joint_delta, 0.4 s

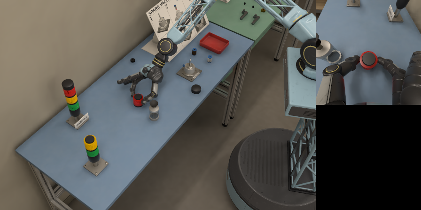R joints 41 71 51 100 -6 9 12, 829 111 47, 38 62 -68, 86 -51 2, 46, tips 0 -35 176, 30 122 160, 0 34 179, -30 125 157. Torso joints 548. Camera 500 1295 1441, 13 -63 -77, -98 -19 0

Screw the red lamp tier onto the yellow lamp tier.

R499495502499501507501482t500528489i500490507m500457482r500488509
